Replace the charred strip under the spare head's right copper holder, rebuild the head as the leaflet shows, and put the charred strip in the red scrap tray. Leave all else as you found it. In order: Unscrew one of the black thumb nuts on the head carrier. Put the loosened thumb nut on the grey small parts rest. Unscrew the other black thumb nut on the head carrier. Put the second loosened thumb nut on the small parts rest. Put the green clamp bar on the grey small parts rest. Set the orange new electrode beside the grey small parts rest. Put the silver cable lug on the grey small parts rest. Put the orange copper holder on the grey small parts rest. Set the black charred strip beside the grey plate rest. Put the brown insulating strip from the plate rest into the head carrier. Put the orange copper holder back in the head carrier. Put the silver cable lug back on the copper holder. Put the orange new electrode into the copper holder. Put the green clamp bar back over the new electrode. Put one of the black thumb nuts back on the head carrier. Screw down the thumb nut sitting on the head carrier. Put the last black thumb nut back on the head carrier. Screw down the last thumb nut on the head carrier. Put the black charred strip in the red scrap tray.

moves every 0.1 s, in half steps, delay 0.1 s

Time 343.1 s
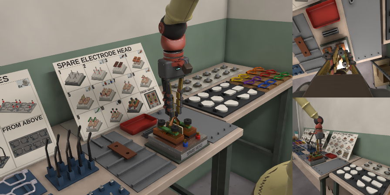C522 R524602467500600501588500547023e556462396

R502476499
R506468501
R513470507
R527480523
R542496538
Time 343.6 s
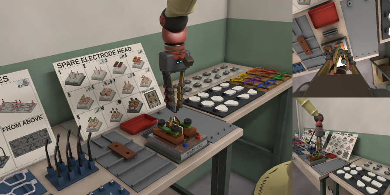C522 R525596468500600500588500547023e557459394

R555520551
R558542554500500500500
R549564543
R534574527
R518568511
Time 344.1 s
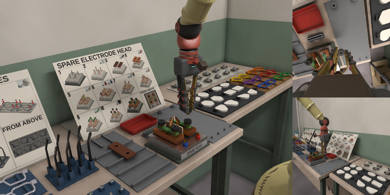C522 R538607481500600499588501547023e562467405

R508552502
R501536496
R500526498
R500518498
R502512499
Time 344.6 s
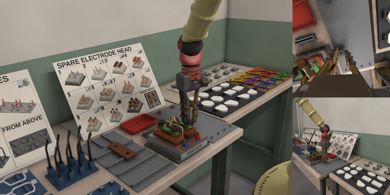C522 R539620482500600500588500547023e561475411

R502504500
hold
R502500499
hold
R502500499500500500515
R502498499500500500511
R502496499
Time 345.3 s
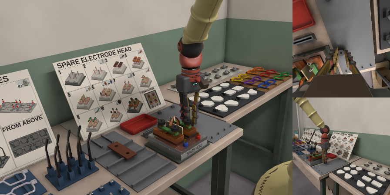C522 R539621482500600500588500547023e561477412

hold
hold
hold
hold
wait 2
R502486499
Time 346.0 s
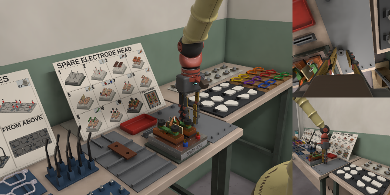C522 R539621482500600500588500547034e561476412

R502476499
R500466498
R501460494500498500500
R501446490500494500500
R499436481500490502500
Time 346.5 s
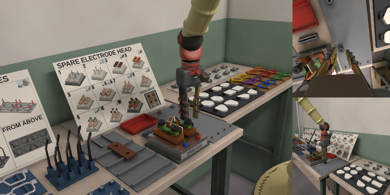C522 R539613482500600500588500548034e562473409

R495428464500480502500
R491426444498468500500
R486438426498460500500
R484458417500454500500
R486482424498456500500
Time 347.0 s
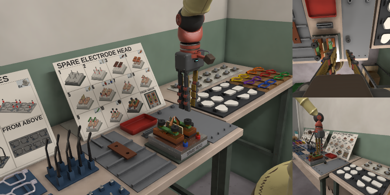C522 R536597468500600500572500569034e563459395

R489496437498464500500
R494508459498478500500
R499508481498488500500
R501506490
R501500496
